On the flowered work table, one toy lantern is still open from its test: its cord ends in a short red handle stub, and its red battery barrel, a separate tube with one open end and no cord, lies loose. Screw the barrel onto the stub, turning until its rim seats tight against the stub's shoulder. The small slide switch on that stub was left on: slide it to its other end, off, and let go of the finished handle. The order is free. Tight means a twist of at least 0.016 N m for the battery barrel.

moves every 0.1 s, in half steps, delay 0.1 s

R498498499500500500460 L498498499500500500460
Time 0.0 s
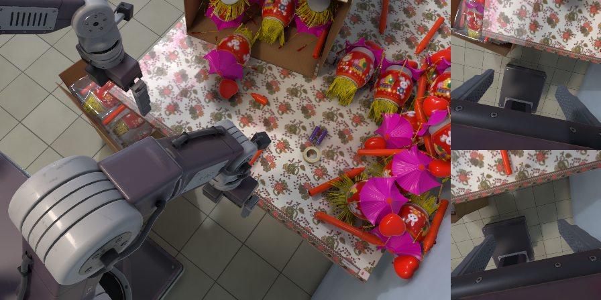C570 R503699297500600500580500440110e467589264 L450687348500600500580500440110e400592318

R501498507501500498460 L499498502500498500460
R504498520503500499460 L500500504500498500460
R513500543506500496463 L501502512499494497460
R523500570510498493500 L503504521500488496480
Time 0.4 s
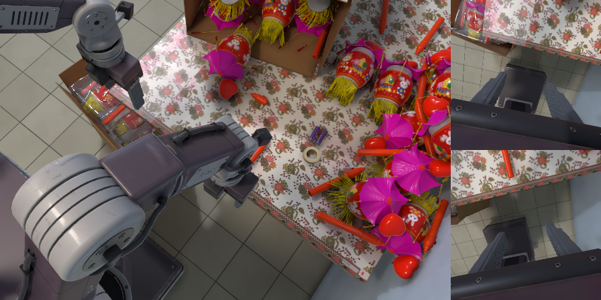C570 R504699302501600502580500440069e468591266 L450687349501600500581499442053e400592319

R531500591513496491500 L506508529500482496500
R534500602516496490500 L509508537498474495500
R536498607517498488500 L509508542497468492500
R537498610520498485500 L511508543500466491500
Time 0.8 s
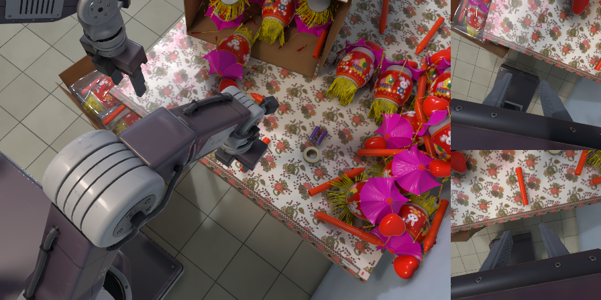C570 R512699323508599511581500441050e472596275 L452689357505600498590495458050e402595324

R537498610522496486500 L509508542500464491500
R536498607522496486500 L510508540498464490500
R538496608522496486500 L510510540498464490500
R537496610522496486500 L511508543500464491500
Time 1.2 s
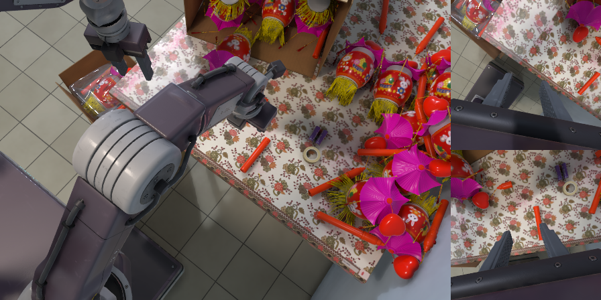C570 R519699344516596524582500443050e474601282 L455691365511599499597489480050e403597327

R537498610520496485500 L511508543500466491500
R536498607519496487500 L510508544500468491500
R534498602516498490500 L508508539499474493500
R533498595510498493500 L506506529500480496500
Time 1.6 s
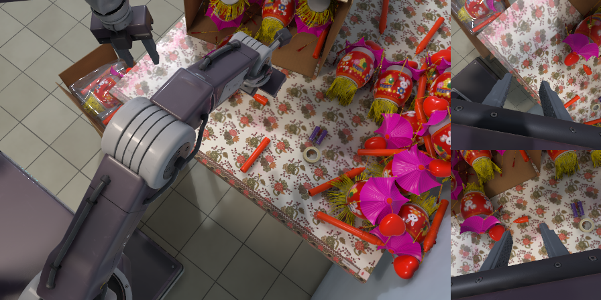C570 R527699367523590536584500445050e478613292 L457693375517599501598483505050e404600332

R526498573506500496500 L503504521502486496500
R518500548 L502502514
R508498526503500497500 L502498505501498498500
hold
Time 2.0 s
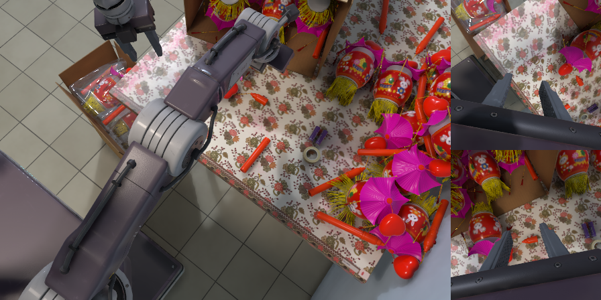C570 R532700381525589538584500445050e481630301 L458694379519598503597481513050e404602335

R500496500
hold
hold
hold
hold
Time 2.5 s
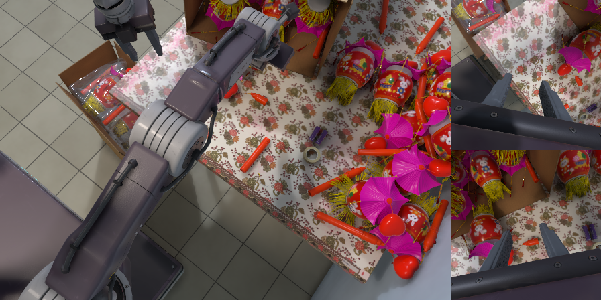C570 R533700382526588539584500446050e481632301 L458694379519598503597481514050e404602335

R497496497 L497498497
hold
hold
hold
R497500497
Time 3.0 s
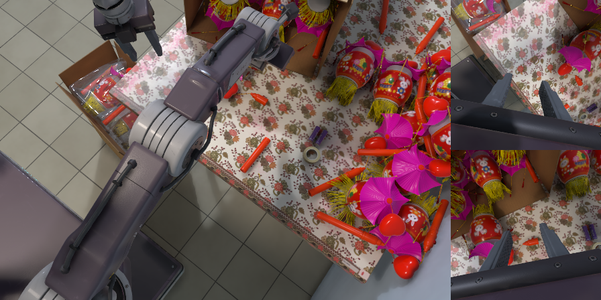C570 R532699382526588539584500446050e481632301 L458694379519598503597481514050e404602335

R497508497e500508500 L498506499e501510503
R499520497e502524501 L498520499e501524503
R499534497e502538501 L499534497e501536503
R499544497e502544501 L499544497e503544503
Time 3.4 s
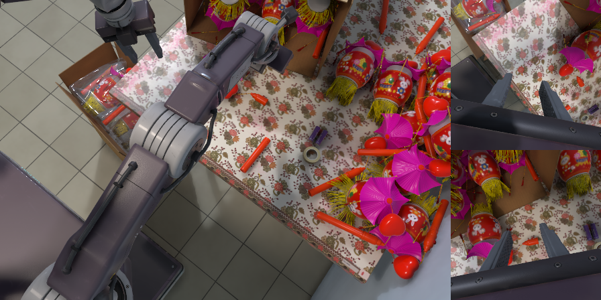C570 R532703382526588539584500446050e481633301 L458697379519598503597481514050e404604335

R499548497e502546501 L499548497e503546503
R499542497e502544501 L498544499e501544503
R497536497e500542500 L498538499e501542503
R496536498e500544500 L499536497e502542501
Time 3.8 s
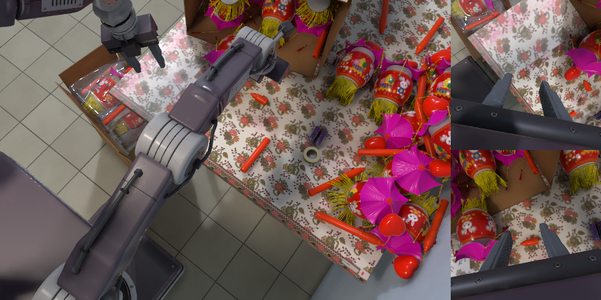C570 R533714382526588539584500446050e481644301 L458709379519598503597481514050e405615336

R498538499e502546501 L499538497e502542501
R499538497e502544501 L498538499e501542503
R499538497e502542501 L498538499e501542503
R499538497e502542501 L499538497e502542501
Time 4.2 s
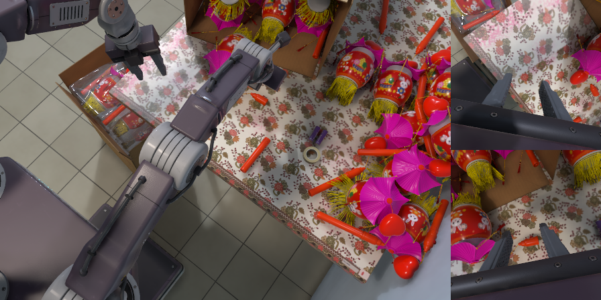C570 R533723382526588539584500446050e481653301 L458717379519598503597481514050e405624336

R499536497e500542500 L499536497e502542501
R498536499e500542500 L498536499e502542501
R498530499e500540500 L498532499e500540500
R497520497e500534500 L498520499e498534499
